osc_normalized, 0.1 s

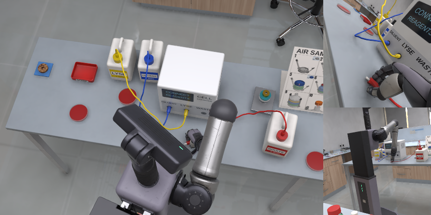R 351 -18 863, -7 17 -98, 76 64 6, 20, tips 12 23 104, 18 56 105, 3 55 105, -11 57 102. Base. Camera -214 -244 2538, 36 22 -91, 41 -91 -6

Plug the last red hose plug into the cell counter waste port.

[0.000, 0.000, 0.000, 0.000, 0.000, 0.000, 0.74, 0.000, 0.000, 0.000, 0.000, 0.000, 0.000, 0.000, 0.000, 0.000, 0.000, 0.000, 0.000, 0.000, 0.000, 0.000]
